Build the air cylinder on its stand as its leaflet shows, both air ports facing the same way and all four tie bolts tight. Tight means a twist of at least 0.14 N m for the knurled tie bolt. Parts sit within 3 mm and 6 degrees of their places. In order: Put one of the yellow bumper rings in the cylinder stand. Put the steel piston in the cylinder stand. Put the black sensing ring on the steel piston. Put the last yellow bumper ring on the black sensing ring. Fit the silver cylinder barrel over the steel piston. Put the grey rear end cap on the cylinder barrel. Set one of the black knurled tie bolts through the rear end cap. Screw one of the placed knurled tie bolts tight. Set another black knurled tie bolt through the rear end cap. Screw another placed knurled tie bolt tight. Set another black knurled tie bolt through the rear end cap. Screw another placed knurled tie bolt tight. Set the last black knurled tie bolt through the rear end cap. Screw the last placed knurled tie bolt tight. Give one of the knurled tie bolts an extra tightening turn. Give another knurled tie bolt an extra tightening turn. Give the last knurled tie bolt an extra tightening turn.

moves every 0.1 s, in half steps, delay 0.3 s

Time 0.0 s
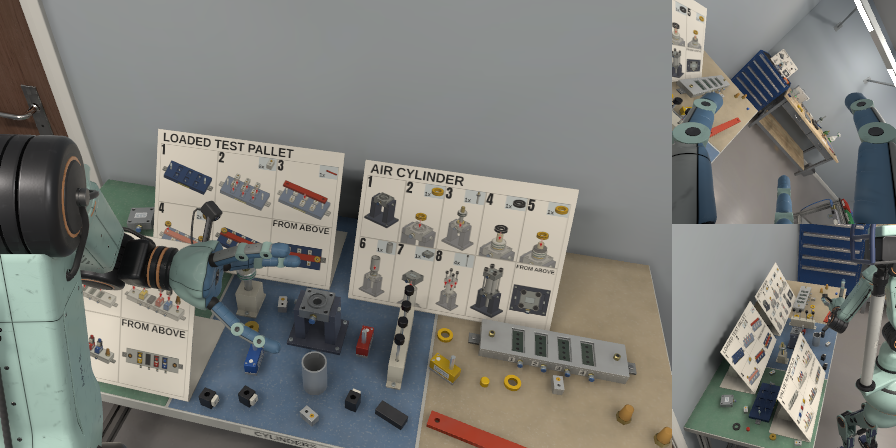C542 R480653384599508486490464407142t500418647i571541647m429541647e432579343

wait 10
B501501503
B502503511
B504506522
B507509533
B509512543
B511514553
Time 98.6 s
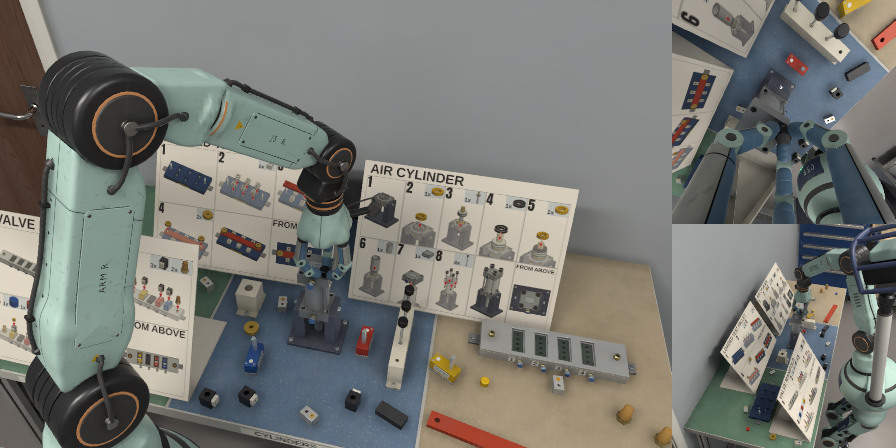C542 R495692429500600500475500403012t500486647i511507646m487507646e439582382

R501500503500452500500t500497500i503501500m497501500
R502500501500412500500t500496500i503501500m496501500
R500500500500396500500
R500500500500394500500i501501500m499501500
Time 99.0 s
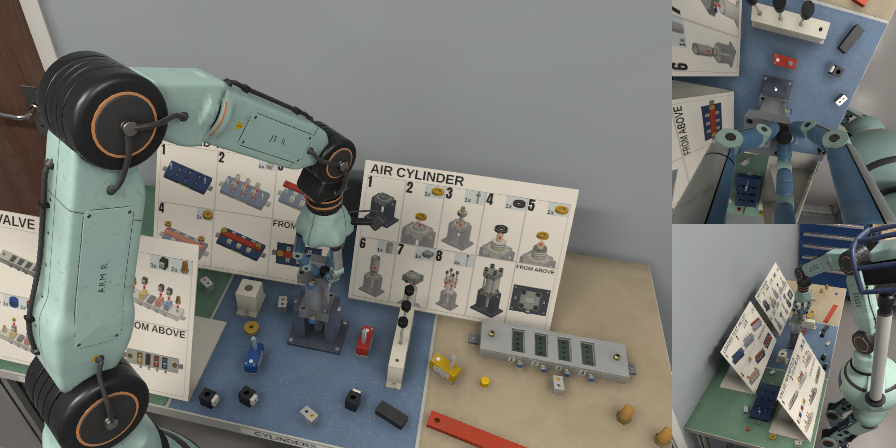C542 R495692429500600500451500413015t500484647i513508647m486508647e439582382

R500500500500394500500i502501500m501500500
R500500500500392500500m501500500
R500500500499392502500
R500500500501394503500
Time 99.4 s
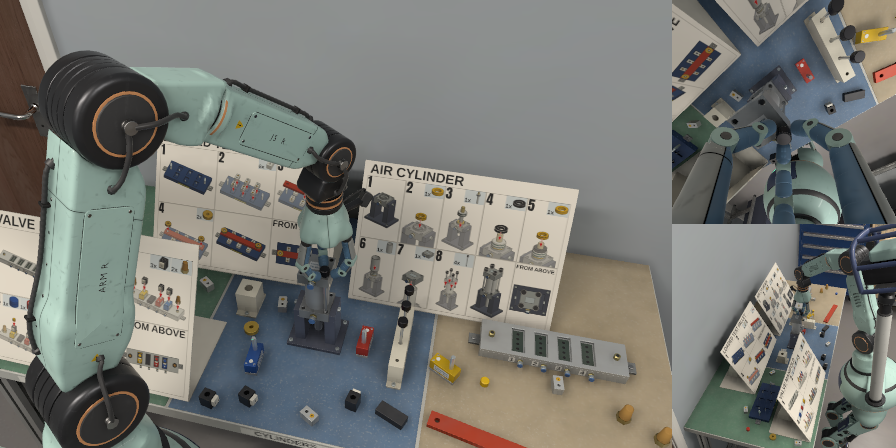C542 R495692430500600500526500404021t500481647i515509647m483509647e439582382

R500500500502394501500
R500498500500392500500
R500498500500394500500
R500500500499394502500m499500500
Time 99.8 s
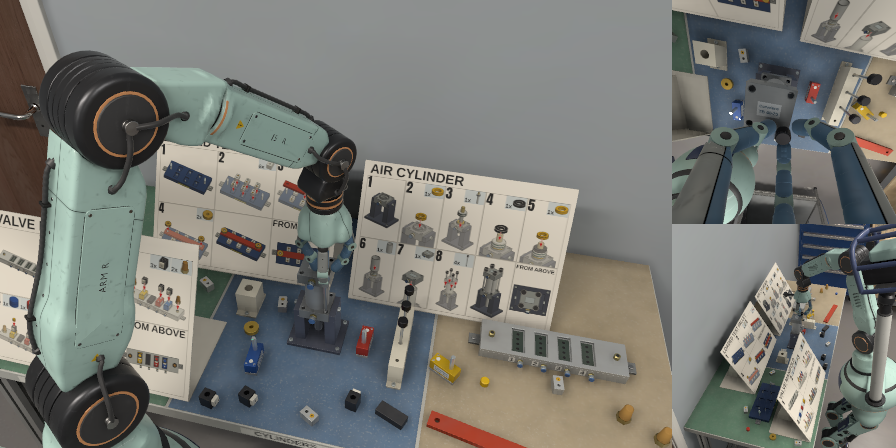C542 R495692430500600500588500453022t500481647i517509647m484509647e440582382

R500500500499394502500
R500500500502392501500
R500500500502392501500
R500500500500394500500
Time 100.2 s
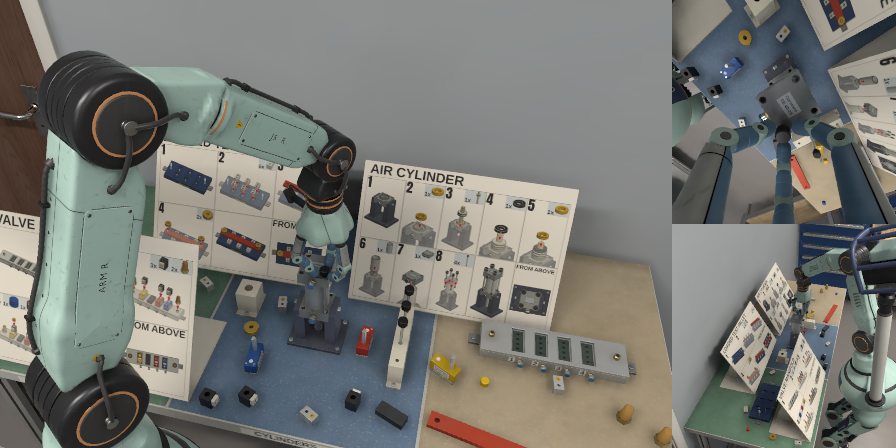C542 R495691430500600500595500532022t500481647i517510647m484509647e439582382

R500500500500394500500
R500500500500394500500
R500500500499394502500
R500500500499394502500
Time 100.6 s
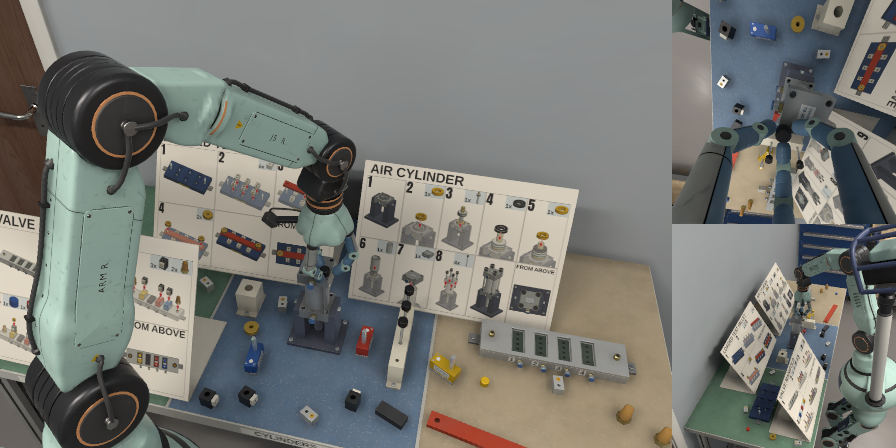C542 R495691430500600500542500591022t500481647i517510647m483509647e439582382

R500500500500394500500
R500500500502394501500
R498500499502394501500
R500500500500394500500
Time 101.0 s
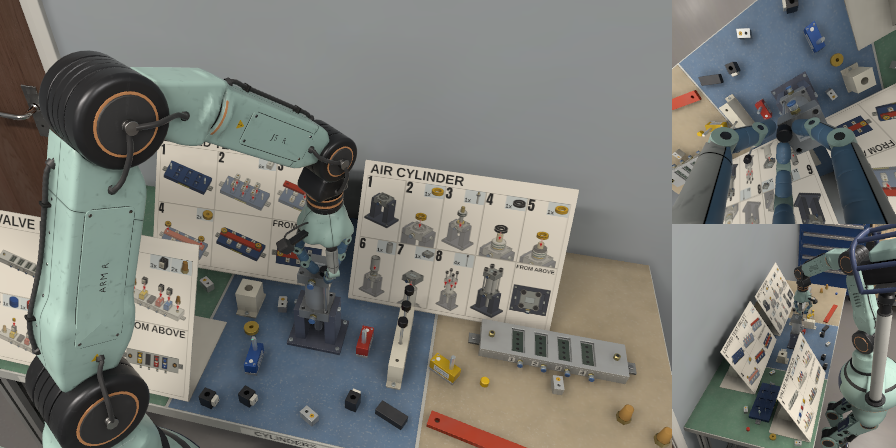C542 R495691430500600500463500593022t500481647i517510647m483509647e440582382

R500500500500394500500
R500500500500394500500
R500500500500392500500
R500500500500400500500t500506500i494497500m505498500
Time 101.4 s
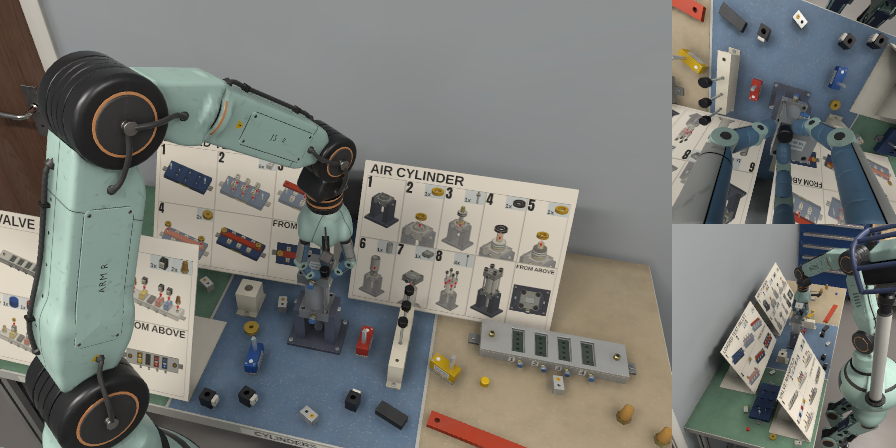C542 R495691430500600500407500538022t500481647i517510647m483509647e439582382

R500500500500434500500
R500500500500474500500t500506499i494497499
Rt500504500i499499499m501500500
R500500500500498500500t500505498i493495496m506497497
